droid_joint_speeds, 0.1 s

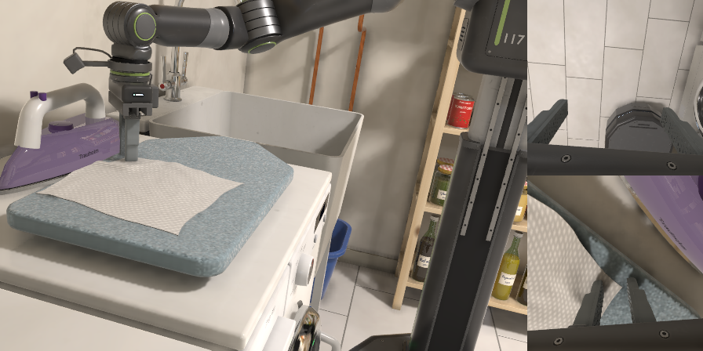R joints 16 63 60 62 -90 24, 435 -667 58, 3 3 -100, -73 -68 -4, 27. L joints 47 11 66 13 -111 7, 640 234 83, 0 0 -100, 0 -100 0, 110. Torso joints 770. Camera 1178 -243 334, -92 -23 -33, -28 95 11

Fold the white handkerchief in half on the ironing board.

[0.01, -0.01, 0.00, -0.01, -0.01, 0.02, 0.98, -0.01, -0.01, 0.04, -0.01, -0.03, 0.01, 0.00, 0.000]
